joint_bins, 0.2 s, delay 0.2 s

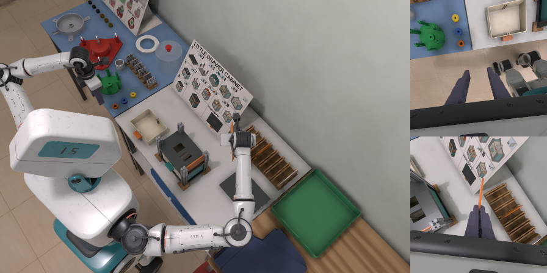R joints 102 50 -91 90 -83 71 -1, 591 -217 224, 35 29 -89, 66 -75 1, 3. L joints 122 75 -99 119 -71 105 36, 349 339 247, 0 0 -100, -18 -98 0, 44. Torso joints 344. Base. Camera 30 -464 1402, 37 26 -89, 65 -76 5

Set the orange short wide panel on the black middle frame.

134 116 133 131 146 136 106 0 128 128 128 128 128 128 128 88 129 128 128 128
